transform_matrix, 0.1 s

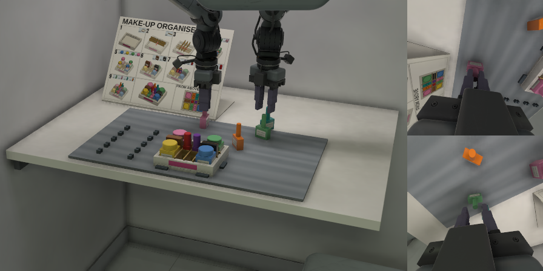R 361 -135 109, -1 0 -100, 73 68 0, 32. L 461 30 78, -1 0 -100, -92 39 1, 13. Base. Camera -1319 312 767, 90 -14 -40, -14 -99 3
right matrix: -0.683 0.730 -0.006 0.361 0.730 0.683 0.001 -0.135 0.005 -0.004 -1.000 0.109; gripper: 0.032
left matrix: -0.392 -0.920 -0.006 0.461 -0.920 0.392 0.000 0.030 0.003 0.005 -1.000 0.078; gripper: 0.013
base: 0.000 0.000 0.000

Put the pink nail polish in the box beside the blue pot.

left matrix: -0.392 -0.920 -0.006 0.461 -0.920 0.392 0.000 0.030 0.003 0.006 -1.000 0.081; gripper: 0.000
